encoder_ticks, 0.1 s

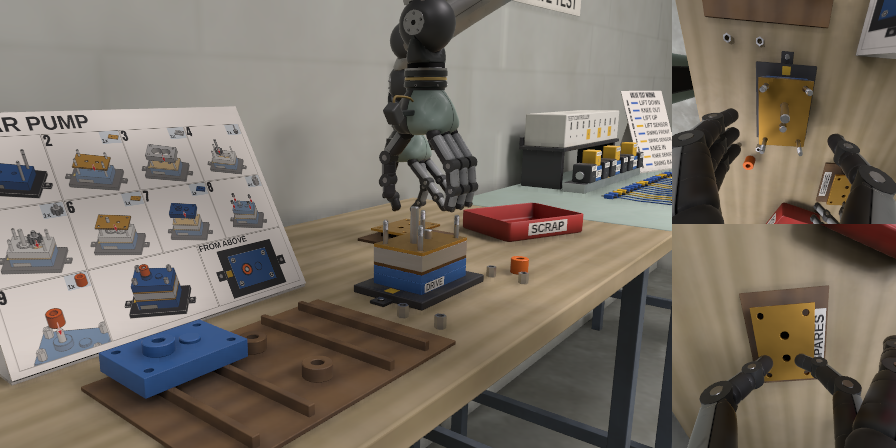R joints 83 19 -124 53 -56 15 -49, 644 -238 70, 0 1 -100, -100 1 0, 24, tips 0 -22 145, 23 103 129, 0 20 147, -23 102 129. L joints 87 10 -110 98 -70 -6 -3, 447 4 143, 0 0 -100, 100 -1 0, 102, tips 0 61 145, 23 -59 147, 0 -59 147, -23 -59 147. Torso joints 926. Base. Camera -32 737 287, 65 -73 -21, -75 -66 -1
2992,2261,640,2650,1411,2221,1496,24,0,-22,145,23,103,129,0,20,147,-23,102,129,3037,2164,802,3165,1247,1977,2016,102,0,61,145,23,-59,147,0,-59,147,-23,-59,147,926,0,0,2048

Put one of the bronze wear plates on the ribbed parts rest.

2992,2261,640,2650,1411,2221,1495,24,0,-23,145,23,103,129,0,20,146,-23,102,129,3017,2162,789,3149,1262,1962,2002,103,0,61,145,23,-60,147,0,-60,147,-23,-60,147,926,0,0,2048
